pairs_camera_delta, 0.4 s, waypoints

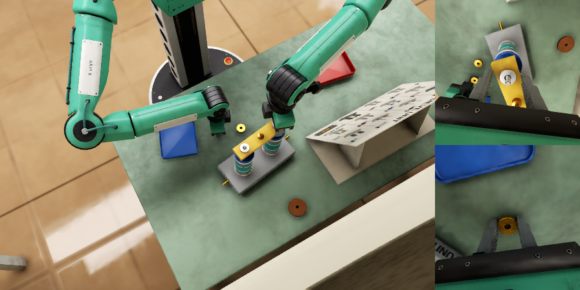R 2 -56 1245, 5 36 93, -11 -93 36, 31. L 166 -61 998, 5 36 93, 16 92 -36, 50. Base. Camera 1155, -5 -36 -93

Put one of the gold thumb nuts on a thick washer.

R: position x=-2 y=-4 z=-14 grip=-12 | L: position x=+0 y=-6 z=-14 rotation rx=-0.1 ry=+0.0 rz=+0.0 | base forward=+0 left=+0 turn_left=+0.0
